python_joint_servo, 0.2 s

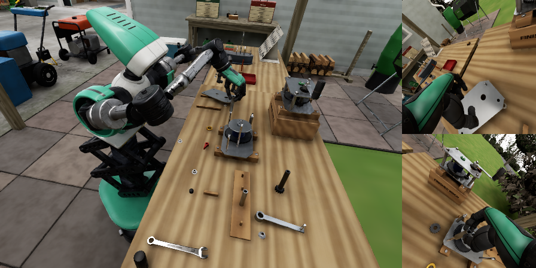R joints 131 10 -79 86 -102 92 -114, 539 95 1039, 0 0 -100, 98 17 0, 7, tips 16 37 123, 24 59 125, 6 58 125, -10 42 56, -22 42 51. L joints 160 84 -114 130 73 -116 94, 432 382 969, 0 0 -100, -49 -87 0, 25, tips 17 -19 106, 16 -75 107, 6 -44 75, -10 -40 66, -22 -39 60. Torso joints 115. Base. Camera 662 -687 1447, -24 74 -62, 93 35 5
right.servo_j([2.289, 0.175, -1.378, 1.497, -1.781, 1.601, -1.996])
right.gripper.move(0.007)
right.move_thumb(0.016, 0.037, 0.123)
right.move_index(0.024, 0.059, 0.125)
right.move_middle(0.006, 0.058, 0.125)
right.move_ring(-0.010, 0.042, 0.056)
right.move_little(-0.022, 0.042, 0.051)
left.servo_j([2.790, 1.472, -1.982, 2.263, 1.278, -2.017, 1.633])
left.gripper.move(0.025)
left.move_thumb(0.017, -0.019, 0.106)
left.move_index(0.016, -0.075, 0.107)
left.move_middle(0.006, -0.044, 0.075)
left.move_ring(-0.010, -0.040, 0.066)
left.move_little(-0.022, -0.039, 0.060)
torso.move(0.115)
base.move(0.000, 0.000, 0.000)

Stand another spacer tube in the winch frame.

right.servo_j([2.281, 0.181, -1.383, 1.510, -1.787, 1.596, -1.987])
right.gripper.move(0.000)
right.move_thumb(0.016, 0.047, 0.120)
right.move_index(0.023, 0.053, 0.123)
right.move_middle(0.006, 0.053, 0.123)
right.move_ring(-0.011, 0.042, 0.056)
left.move_thumb(0.017, -0.020, 0.106)
left.move_index(0.016, -0.075, 0.108)
left.move_middle(0.006, -0.043, 0.074)
left.move_little(-0.021, -0.039, 0.060)
